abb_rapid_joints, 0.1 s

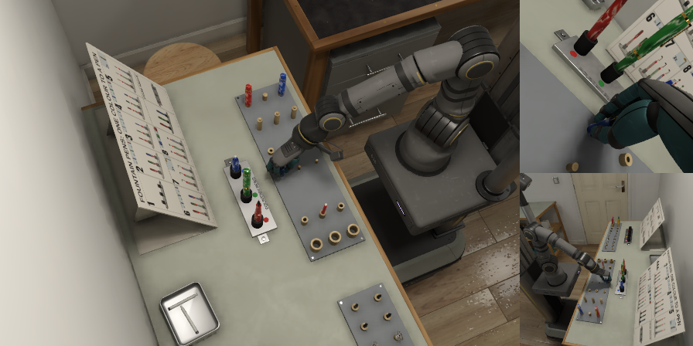R joints -23 -4 -34 127 14 21 -24, 456 -49 885, 0 0 -100, 100 0 0, 5, tips 13 31 104, 18 48 106, 3 49 105. Torso joints 435. Base. Camera 776 476 2148, -19 -39 -90, -92 38 3
MoveAbsJ [-22.8,-3.6,-33.9,126.9,14.3,20.5,-23.8], vmax, fine, tool0;
g_MoveTo 5.0;
Set_thumb [13.1,30.6,104.1];
Set_index [17.6,47.6,105.6];
Set_middle [3.1,48.8,105.2];
Set_torso [434.8];
Set_base [0.0,0.0,0.0];

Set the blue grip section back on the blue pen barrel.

MoveAbsJ [-22.4,-4.3,-33.6,126.6,12.7,21.4,-22.5], vmax, fine, tool0;
g_MoveTo 0.0;
Set_thumb [13.9,38.6,101.3];
Set_index [17.0,41.1,103.4];
Set_middle [3.5,46.5,103.9];
